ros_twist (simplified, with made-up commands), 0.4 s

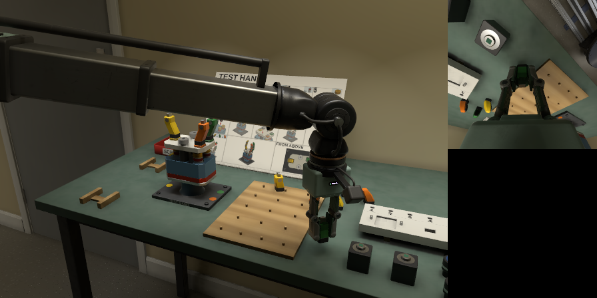R 464 -710 54, 0 -1 -100, -69 72 0, 21. Base. Camera -176 -850 456, 82 45 -35, 47 -88 -2

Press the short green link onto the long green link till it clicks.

twist: {linear: {x: 0.079, y: 0.192, z: 0.138}, angular: {x: 0.01, y: 0.00, z: 0.53}}
gripper: {position: 0.000}
cmd_vel: {linear: {x: 0.000, y: 0.000}, angular: {z: 0.000}}
